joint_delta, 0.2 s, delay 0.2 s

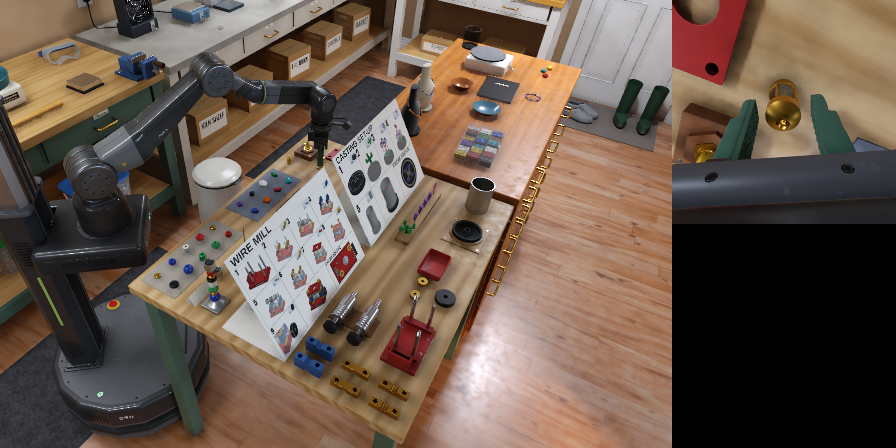R joints -22 68 36 -1 75 -146, 761 202 42, 0 0 -100, -21 -98 0, 44. Torso joints 478. Base. Camera 468 -1245 1064, 18 72 -67, 98 -20 5

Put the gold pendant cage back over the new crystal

R500500500500500500457 B500500500
